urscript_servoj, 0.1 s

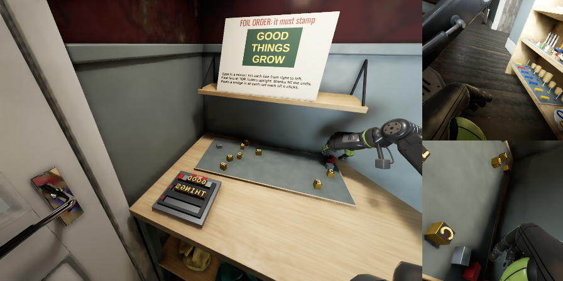R joints 132 104 -113 72 98 -63 -76, 366 -724 907, 26 -44 -86, 86 51 0, 21, tips 15 22 124, 16 72 125, 6 43 74, -10 40 66, -22 39 60. L joints 20 0 128 34 62 67 35, -62 380 401, -65 52 -56, 66 75 -6, 96, tips 15 12 123, 21 -106 124, 4 -106 125, -13 -107 122, -28 -104 102. Torso joints 305. Base. Head -26 31. Camera 100 -42 1298, 77 -38 -51, -44 -90 0
servoj([2.3053, 1.8159, -1.9692, 1.2504, 1.7094, -1.0993, -1.3259]) # right
rq_move(199) # right
set_thumb([0.015, 0.022, 0.124]) # right
set_index([0.016, 0.072, 0.125]) # right
set_middle([0.006, 0.043, 0.074]) # right
set_ring([-0.010, 0.040, 0.066]) # right
set_little([-0.022, 0.039, 0.060]) # right
servoj([0.3497, 0.0000, 2.2296, 0.6015, 1.0804, 1.1729, 0.6169]) # left
rq_move(0) # left
set_thumb([0.015, 0.012, 0.123]) # left
set_index([0.021, -0.106, 0.124]) # left
set_middle([0.004, -0.106, 0.125]) # left
set_ring([-0.013, -0.107, 0.122]) # left
set_little([-0.028, -0.104, 0.102]) # left
set_torso([0.305])
set_base([0.000, 0.000, 0.0000])
set_head([-0.4524, 0.5350])

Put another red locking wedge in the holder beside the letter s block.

servoj([2.3026, 1.8195, -2.0087, 1.2278, 1.7585, -1.0743, -1.3883]) # right
set_index([0.015, 0.072, 0.125]) # right
set_middle([0.006, 0.044, 0.073]) # right
set_ring([-0.010, 0.040, 0.065]) # right
set_little([-0.021, 0.039, 0.060]) # right
set_base([0.000, 0.000, 0.0002])
